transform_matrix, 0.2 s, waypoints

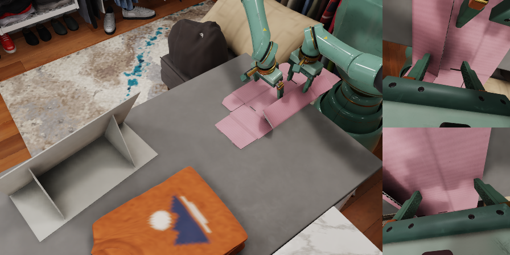R 453 -144 17, -31 -1 -95, 5 -100 0, 110. L 372 -78 41, 1 -4 -100, 5 -100 4, 65. Base. Camera 1216 447 925, -36 -51 -78, -82 57 0
right matrix: 0.949 0.052 -0.312 0.453 0.050 -0.999 -0.015 -0.144 -0.312 -0.002 -0.950 0.017; gripper: 0.110
left matrix: 0.999 0.050 0.013 0.372 0.050 -0.998 -0.042 -0.078 0.011 0.042 -0.999 0.041; gripper: 0.065
base: 0.000 0.000 0.000

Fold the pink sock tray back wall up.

right matrix: 0.949 0.050 -0.312 0.453 0.048 -0.999 -0.013 -0.144 -0.312 -0.002 -0.950 0.014
left matrix: 0.999 0.050 0.006 0.371 0.050 -0.998 -0.049 -0.069 0.003 0.049 -0.999 0.055; gripper: 0.075
